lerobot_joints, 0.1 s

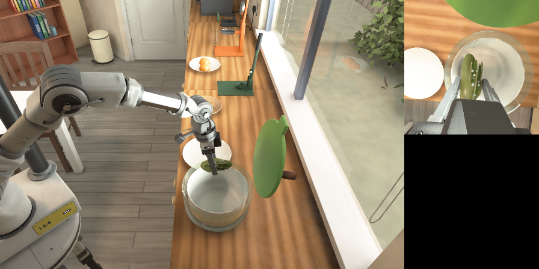R joints -56 44 13 78 -17 49 31, 308 557 1076, 15 15 -98, 70 -72 0, 44. Torso joints 405. Camera 731 73 1786, -53 53 -66, 71 70 0
{"j1.pos": -56.0, "j2.pos": 43.7, "j3.pos": 13.2, "j4.pos": 78.0, "j5.pos": -17.4, "j6.pos": 48.9, "j7.pos": 30.7, "grip.pos": 55, "t1.pos": 405.0}

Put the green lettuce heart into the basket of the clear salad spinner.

{"j1.pos": -52.4, "j2.pos": 44.9, "j3.pos": 12.8, "j4.pos": 81.0, "j5.pos": -17.6, "j6.pos": 44.6, "j7.pos": 27.8, "grip.pos": 51, "t1.pos": 404.9}
